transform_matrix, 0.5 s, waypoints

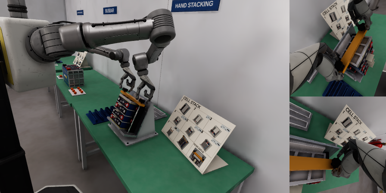R 521 -318 279, -40 11 -91, 63 -69 -36, 30, tips 13 19 134, 16 83 135, 7 47 80, -11 43 71. L 579 -118 280, -40 12 -91, -60 71 36, 30, tips 13 -18 134, 16 -83 136, 7 -47 80, -11 -43 71. Base. Camera -228 -895 682, 74 56 -38, 62 -78 7
right matrix: 0.663 0.632 -0.400 0.521 0.719 -0.687 0.106 -0.318 -0.208 -0.358 -0.910 0.279; gripper: 0.030; thumb: 0.013 0.019 0.134; index: 0.016 0.083 0.135; middle: 0.007 0.047 0.080; ring: -0.011 0.043 0.071
left matrix: -0.694 -0.599 -0.400 0.579 -0.688 0.715 0.123 -0.118 0.212 0.360 -0.908 0.280; gripper: 0.030; thumb: 0.013 -0.018 0.134; index: 0.016 -0.083 0.136; middle: 0.007 -0.047 0.080; ring: -0.011 -0.043 0.071
base: 0.000 0.000 0.000

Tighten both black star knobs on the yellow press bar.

right matrix: -0.072 0.919 -0.387 0.521 0.986 0.125 0.113 -0.319 0.152 -0.374 -0.915 0.279; ring: -0.011 0.044 0.070
left matrix: 0.069 -0.917 -0.394 0.579 -0.985 -0.126 0.120 -0.118 -0.160 0.380 -0.911 0.280; gripper: 0.031; thumb: 0.013 -0.017 0.134
base: 0.000 0.000 0.001
